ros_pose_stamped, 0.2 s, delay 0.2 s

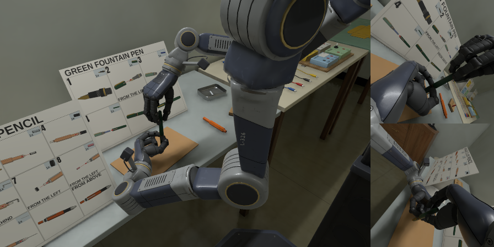R 409 165 169, -8 9 -99, 0 100 9, 13, tips 15 33 125, 24 61 126, 6 61 125, -10 39 64, -21 39 59. L 408 158 98, 4 -100 5, -99 -3 11, 0, tips 18 -35 106, 19 -55 108, 6 -45 63, -10 -43 57, -20 -38 54. Base. Camera -101 520 611, 60 -53 -60, -66 -75 0
right_pose: {position: {x: 0.4090, y: 0.1649, z: 0.1685}, orientation: {x: 0.002, y: -0.998, z: -0.044, w: 0.042}}
right_gripper: {position: 0.0132}
right_thumb: {thumb_x: 0.0149, thumb_y: 0.0329, thumb_z: 0.1248}
right_index: {index_x: 0.0235, index_y: 0.0610, index_z: 0.1256}
right_middle: {middle_x: 0.0060, middle_y: 0.0613, middle_z: 0.1252}
right_ring: {ring_x: -0.0098, ring_y: 0.0392, ring_z: 0.0641}
right_little: {little_x: -0.0212, little_y: 0.0391, little_z: 0.0588}
left_pose: {position: {x: 0.4083, y: 0.1583, z: 0.0982}, orientation: {x: 0.520, y: -0.450, z: 0.495, w: 0.532}}
left_gripper: {position: 0.0002}
left_thumb: {thumb_x: 0.0178, thumb_y: -0.0350, thumb_z: 0.1060}
left_index: {index_x: 0.0193, index_y: -0.0554, index_z: 0.1084}
left_middle: {middle_x: 0.0064, middle_y: -0.0449, middle_z: 0.0629}
left_ring: {ring_x: -0.0098, ring_y: -0.0428, ring_z: 0.0568}
left_little: {little_x: -0.0201, little_y: -0.0381, little_z: 0.0540}
base: {forward: 0.0000, left: 0.0000, turn_left: 0.000}

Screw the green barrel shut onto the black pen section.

right_pose: {position: {x: 0.4106, y: 0.1648, z: 0.1697}, orientation: {x: 0.420, y: -0.905, z: -0.062, w: 0.019}}
right_gripper: {position: 0.0125}
right_thumb: {thumb_x: 0.0147, thumb_y: 0.0331, thumb_z: 0.1248}
right_middle: {middle_x: 0.0060, middle_y: 0.0616, middle_z: 0.1252}
right_ring: {ring_x: -0.0098, ring_y: 0.0402, ring_z: 0.0651}
right_little: {little_x: -0.0207, little_y: 0.0395, little_z: 0.0594}
left_pose: {position: {x: 0.4080, y: 0.1584, z: 0.0984}, orientation: {x: 0.519, y: -0.450, z: 0.495, w: 0.532}}
left_gripper: {position: 0.0000}
left_thumb: {thumb_x: 0.0197, thumb_y: -0.0538, thumb_z: 0.0955}
left_index: {index_x: 0.0223, index_y: -0.0385, index_z: 0.0957}
left_middle: {middle_x: 0.0064, middle_y: -0.0450, middle_z: 0.0635}
left_ring: {ring_x: -0.0102, ring_y: -0.0423, ring_z: 0.0567}
left_little: {little_x: -0.0193, little_y: -0.0381, little_z: 0.0544}
base: {forward: -0.0002, left: -0.0002, turn_left: 0.000}
